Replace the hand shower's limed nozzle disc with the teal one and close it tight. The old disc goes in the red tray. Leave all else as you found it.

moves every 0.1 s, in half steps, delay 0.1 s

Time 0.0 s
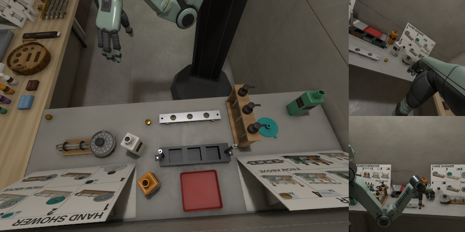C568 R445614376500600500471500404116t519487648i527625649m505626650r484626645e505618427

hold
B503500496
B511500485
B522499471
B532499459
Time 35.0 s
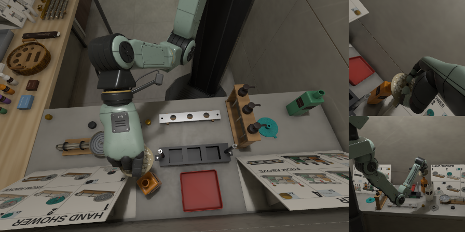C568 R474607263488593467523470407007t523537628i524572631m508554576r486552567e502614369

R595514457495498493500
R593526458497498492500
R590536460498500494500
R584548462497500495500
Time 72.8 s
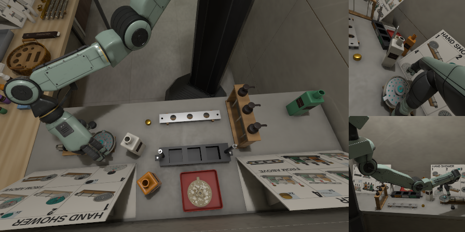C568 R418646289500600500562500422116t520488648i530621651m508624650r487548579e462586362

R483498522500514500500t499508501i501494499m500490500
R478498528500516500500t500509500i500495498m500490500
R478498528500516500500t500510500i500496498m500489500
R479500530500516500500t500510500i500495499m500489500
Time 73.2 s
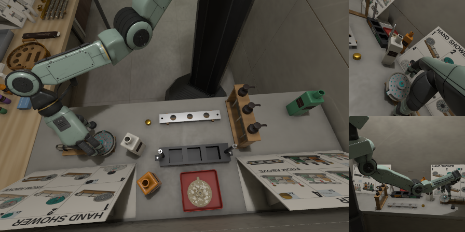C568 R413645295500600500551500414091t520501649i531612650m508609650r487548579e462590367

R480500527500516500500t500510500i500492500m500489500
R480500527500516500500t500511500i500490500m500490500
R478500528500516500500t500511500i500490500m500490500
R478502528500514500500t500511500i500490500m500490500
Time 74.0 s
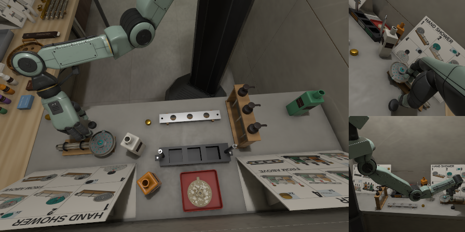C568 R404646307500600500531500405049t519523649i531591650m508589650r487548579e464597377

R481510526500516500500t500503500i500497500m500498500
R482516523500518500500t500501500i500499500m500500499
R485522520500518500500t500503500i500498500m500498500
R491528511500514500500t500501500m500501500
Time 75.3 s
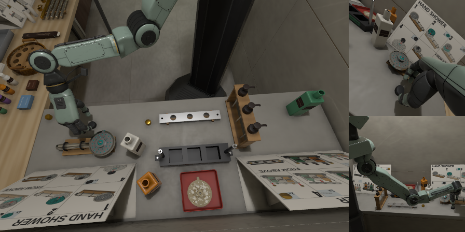C568 R399657312500600501513501401046t520524649i530588650m508589650r487548579e466602382

R499530498t500502500i500498500m500499500
R500524500i500499500
R500518500t500507499i500497499m500497499r500501498
Rt500501500i500499500m500499500r500500501
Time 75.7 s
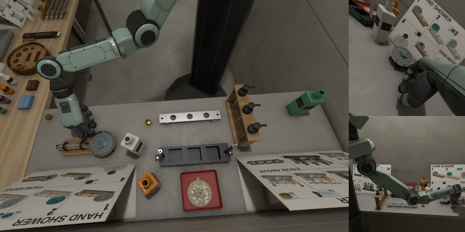C568 R399663312500600501513501401043t520526649i530587650m508588650r487548579e466601382

R500502500t500499500r500500501
Rt500499501m500500501
Rt500504500i500496500m500496500
Rm500495500
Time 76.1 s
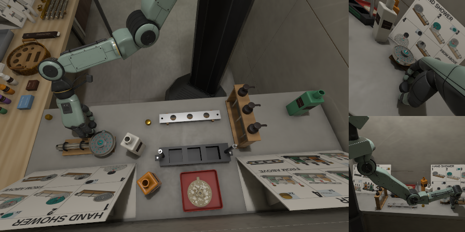C568 R399663312500600501513501401036t520529649i530584650m508585650r487548580e466601382

Rt500505500i500495500m500495500
Rt500504500i500496500m500495500
Rt500504500i500496500m500495500
Rt500499500i501500500m500495500
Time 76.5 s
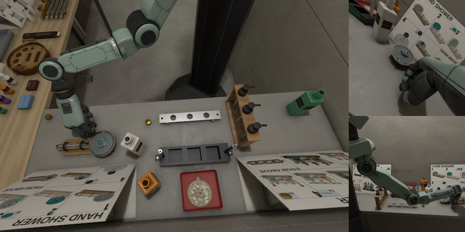C568 R399663312500600501513501401029t520532649i531580650m508580650r487548580e466601382

Rt500504499i500499499m500499499
Rt501510497i499496499m500498498r500500497
Rr500500496
Rt500507498i500497499
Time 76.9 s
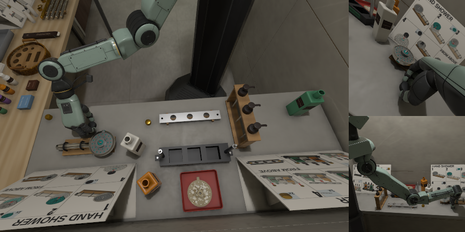C568 R399663312500600501513501401027t520534648i531580650m508580649r487548576e466601382

R500498500t500507499i500496499m500496499r500500497
R500488500r500500497
R502474499r500500497
R507456493500492500500t500509498i499495499m500496499r500501497
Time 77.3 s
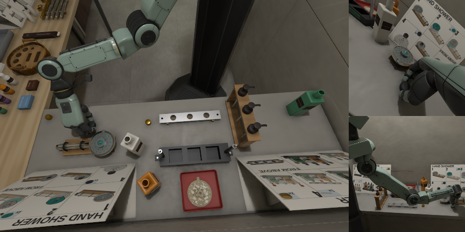C568 R399661312500600500513500401027t520534648i531580650m508580649r487548573e466602382

R516444484500482500500m500495499r500501497
R530438464500474500500t501510498r500501497
R545438446499468498500t501511497i499494499m499494498r500501497
R554446434500464497500t501512497
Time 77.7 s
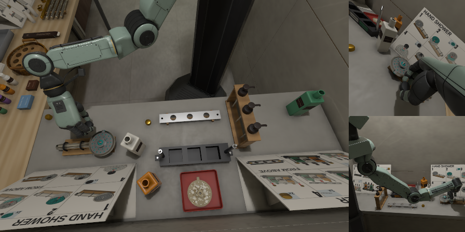C568 R406648305499600500531500405026t519534648i531579650m508579650r487550569e465598377

R558456429502464499500r500501498
R554474434500468500500r500502499
R546494447499472498500
R527516469499480498500
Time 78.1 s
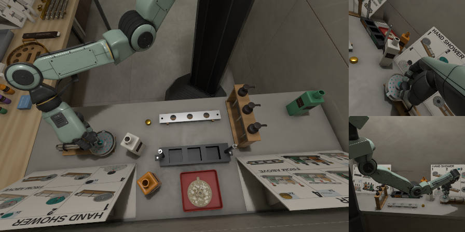C568 R417642291500600500553500415026t519534648i531579650m508579650r486552567e465591366

R511526487500488500500
R502520499
hold
hold
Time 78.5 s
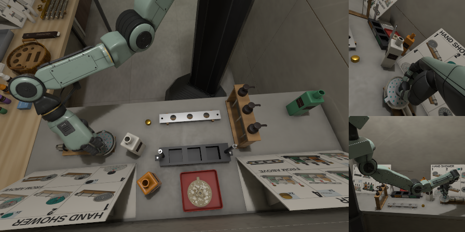C568 R418646289500600500558500418026t519534648i531579650m508579650r486552567e464590364

R500500500
hold
hold
R501502502
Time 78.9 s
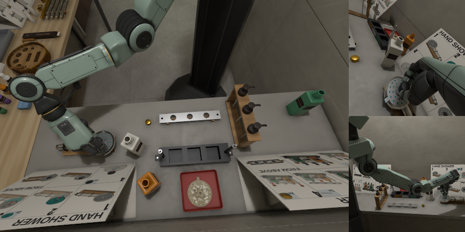C568 R418646289500600500558500418026t519534648i531579650m508579650r486552567e464590364

R501504502
R501506502
R500508500
R500510500
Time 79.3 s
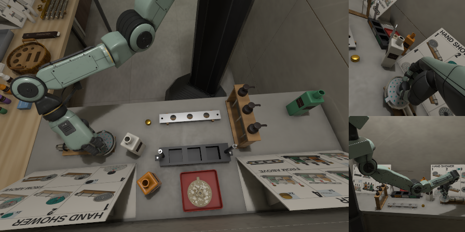C568 R419647290500600500558500418026t519534648i531579650m508579650r486552567e464590365

R500508500
hold
hold
R500500500
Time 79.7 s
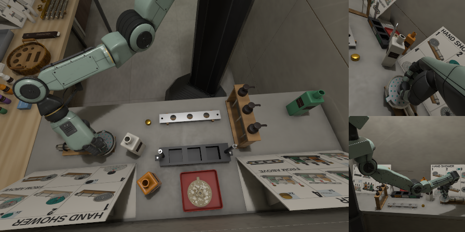C568 R419648290500600500558500418026t520535648i531579650m508579650r486552567e464590365

hold
Rt501513497i499492498m500494498
R500504500t501516496i499490497m500492497
R500510500500502500500t501517495
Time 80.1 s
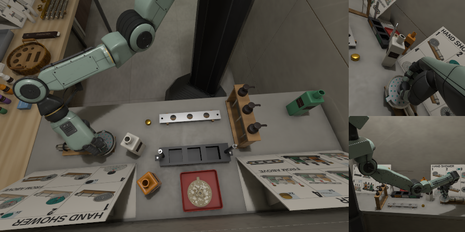C568 R419649290500600500557500418025t519535648i531578650m508579649r486552567e464590365

R500508500500522500500t501517495i498490497m500491497
R502502499500546500500
R502502499500556500500
R500500497500560500500
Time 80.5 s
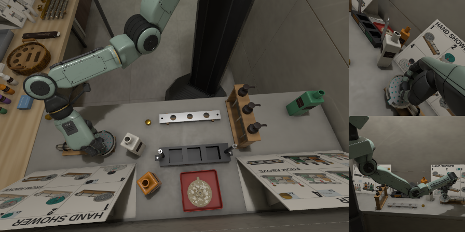C568 R419649290500600500533500405025t519534648i531578649m508578649r486552567e471599370

R499500496500566500500
R499500496500570503500
R500500493500558503500t501511498i499496499m500497499
R498500487501530502500t500502500i500500501m500501500
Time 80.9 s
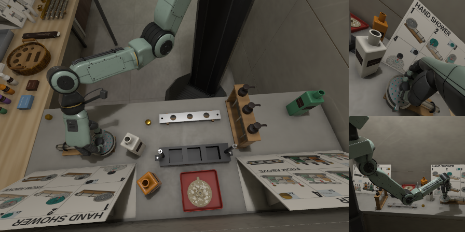C568 R419649289500600500485500401025t519533649i531577649m508577649r486552567e482609375

R497500482t500501500i500501500
Rt500502499i500502500m500502500
Rt500504499i500503500m500502500
Rm500502500
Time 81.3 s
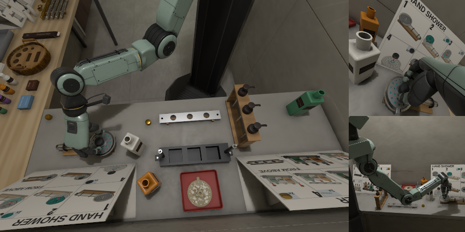C568 R418649288500600501481501402035t519525649i531579649m508579649r486552567e482608374

Rt500503499i500505500m500505500
Rt501501498i500507500m500507500r500498505
R507502490t501502499m500506501r500497508
R523500477t501503499r500497508
